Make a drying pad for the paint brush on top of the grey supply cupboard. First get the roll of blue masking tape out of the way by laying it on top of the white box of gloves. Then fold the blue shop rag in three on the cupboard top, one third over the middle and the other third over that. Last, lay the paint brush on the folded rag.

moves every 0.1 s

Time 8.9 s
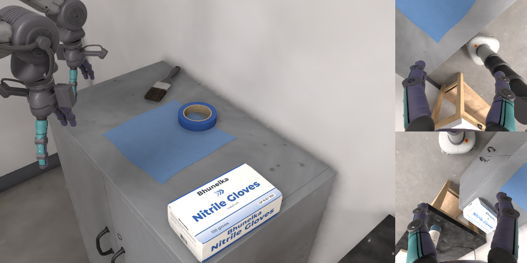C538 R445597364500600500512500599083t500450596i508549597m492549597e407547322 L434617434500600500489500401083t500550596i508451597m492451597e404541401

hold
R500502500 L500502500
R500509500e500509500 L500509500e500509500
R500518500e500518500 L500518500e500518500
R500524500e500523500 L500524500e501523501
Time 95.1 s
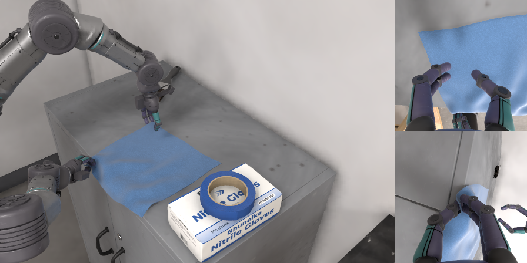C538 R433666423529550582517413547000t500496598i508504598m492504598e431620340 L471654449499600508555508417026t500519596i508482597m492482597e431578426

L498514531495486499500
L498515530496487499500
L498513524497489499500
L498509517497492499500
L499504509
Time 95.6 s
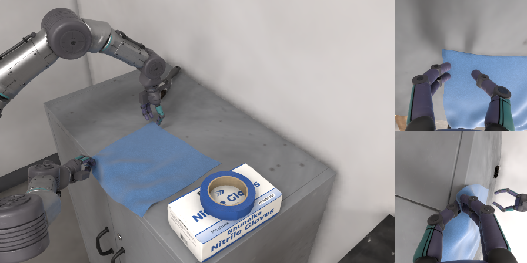C538 R433666423529550582517413547000t500496598i508504598m492504598e431620340 L470660462499600500572501430026t500519596i508482597m492482597e432586436

L500501503500499500500
L500500500
hold
hold
L499502500
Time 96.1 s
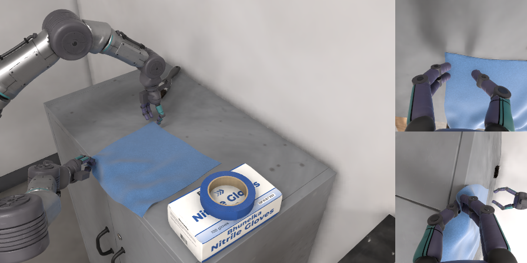C538 R433666423529550582517413547000t500496598i508504598m492504598e431620340 L470661463499600500572501431026t500519596i508482597m492482597e432587437

L499505499
L499506499
L499506499
L499506499
L499506499499499499500
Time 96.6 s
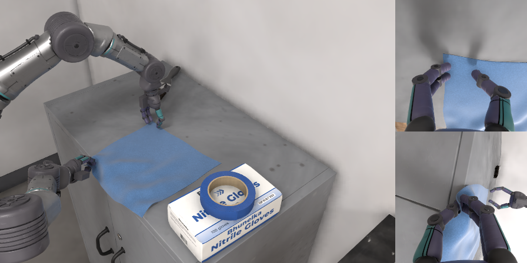C538 R433666423529550582517413547000t500496598i508504598m492504598e431620340 L469664463499600500572501431026t500519596i508482597m492482597e433588437

L499506500
L499505500500500500500
L499503500
L500502500
L500502500
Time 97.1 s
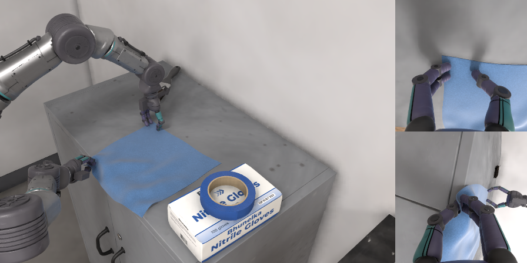C538 R433666423529550582517413547000t500496598i508504598m492504598e431620340 L469666463500600500573500431025t500519596i508482597m492482597e433590438

L500503500
L500500500i500499500
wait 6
L500501500
hold
L499502500
hold
hold
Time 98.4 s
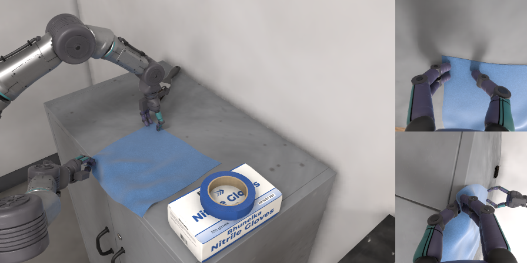C538 R433666423529550582517413547000t500496598i508504598m492504598e431620340 L469666463500600500573500431025t500519596i508482596m492482597e433590438

Lt500499500i500501500m500501500
L500502500t500495500i500504500m500505500
hold
Li500504500
Lt500496500i500504500m500504500
Lt500495500i500504500m500504500
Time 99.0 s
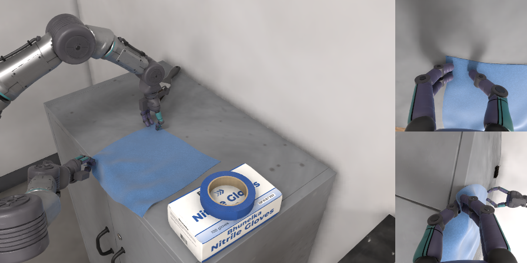C538 R433666423529550582517413547000t500496598i508504598m492504598e431620340 L469666463500600500573500431017t500515596i508486597m492486597e433590438

Li500504500m500504500
L499503500t500495500i500505500m500505500
Lt500499500i500505500m500505500
L499503500i500506500m500506500
L500503500i500506499
L500502500i500507499m500506499
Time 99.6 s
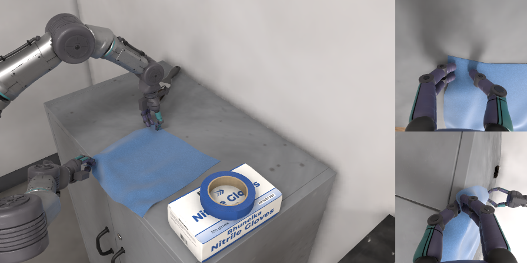C538 R433666423529550582517413547000t500496598i508504598m492504598e431620340 L469666463500600500573500431016t500516597i508489597m492488597e433590438

Lt500498499i500507499m500507499
hold
Li500505500m500502499
Li500505500
Li500505500
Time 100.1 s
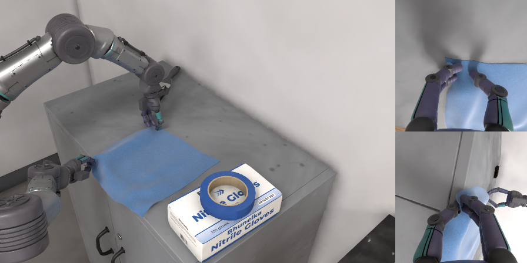C538 R433666423529550582517413547000t500496598i508504598m492504598e431620340 L469666463500600500573500431011t500516596i508496597m492490597e433590438

L500502500t500499500i500505500
Lt500496499i500502499m500502500
L500503500t500489497i500506497m500507498
Lt500483493i500510494m500511495
L499502500t500482492i500511493m500512494
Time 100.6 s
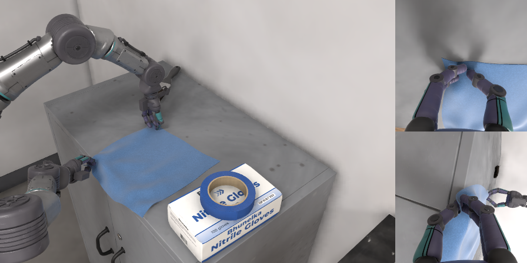C538 R433666423529550582517413547000t500496598i508504598m492504598e431620340 L469666463500600500573500431000t500509595i508503595m492494595e433590438

Li500509495m500510496
Lt500492496
hold
Lt500506504i500496503m500494504
Li500489503m500491503
L500498500t500508503i500482503m500488503
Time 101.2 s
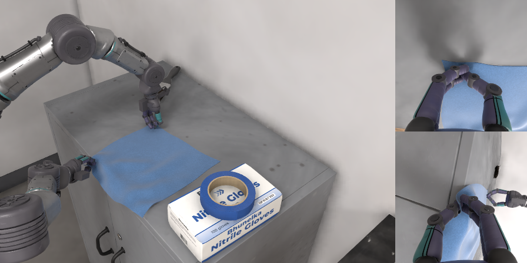C538 R433666423529550582517413547000t500496598i508504598m492504598e431620340 L469667463500600500573500431000t500505594i508504595m492499595e433590438

L500496500t500513502i500478501m500483502
L500493500t500517501i500475499m500481501
L500491500t500514500i500483499
L500491500t500509500i500490500m500490500
R500499500 L500492500m500495500
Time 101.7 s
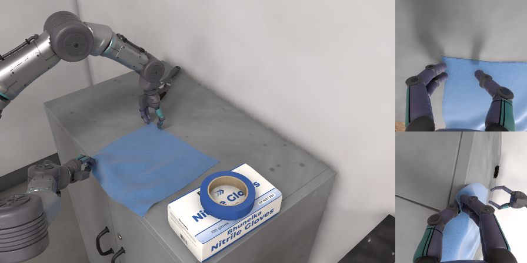C538 R433666423529550582517413547000t500496598i508504598m492504598e431620340 L469663463500600500573500431036t500524596i508476596m492477597e432588437

R499497500501502503500 L500494500499500499500i500499501
R499494500502504506500e501504496 L499494500499500497500
R498491500503507509500e501509494 L498495500499500497500
R497490499505509512500 L498496500499500497500
R498489499505510514500 L498496501498500497500
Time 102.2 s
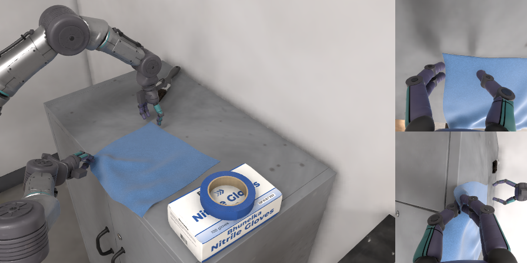C538 R433663423531550581532414540000t500497598i508504598m492504598e431622338 L469660463504600498573496431039t500526596i508475597m492475597e430585438

R498489499505510514500 L496496501498500497500
R499490499505510513500 L495496500498500497500
R500491498505510513500 L494495500499500497500
R500492498505510513500 L493496500499500497500
R499492497506510513500 L493496500498500497500
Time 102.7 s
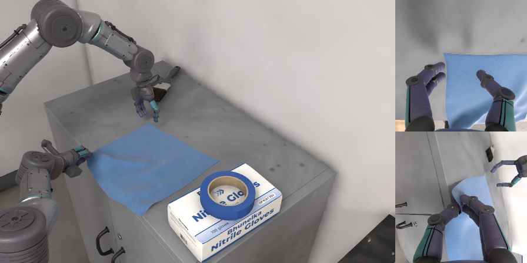C538 R432658422533550580559423524000t500497597i508504598m492504598e432624336 L466658463509599495572490432039t500526596i508475597m492475597e426582441

R500492496506510513500 L493497501498500497500
R501491496506510513500 L492498502499500497500
R502491496506510513500 L491498502499500497500
R502492496506510513500e499511495 L491498502498500497500
R503493495506511513500e499512495 L491498502498500497500
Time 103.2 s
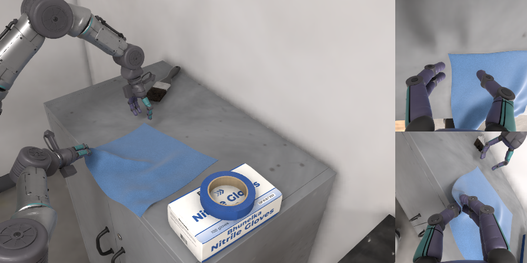C538 R433654420536549579577436505000t500497597i508504598m492504598e432628333 L463657464514599492572484432039t500526596i508475597m492475597e421579444

R505493494506511513500e499510495 L490498502499500497500
R506493494506510512500 L489498502499500497500
R506494495506510512500 L489498502499500497500
R506495495506510513500e500503496 L489499502498500497500
R506496494505510513500 L489499502498500497500
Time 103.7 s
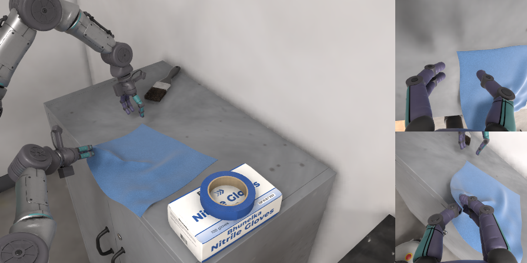C538 R436651417540549577589459481000t500498597i508503598m492504598e431632330 L457656465520597489570478433039t500526596i508475597m492475597e414577447

R505497494504508510500 L490499501
R503498495503506507500 L493500501499500499500
R501499497502503504500
L499500500
R500499500
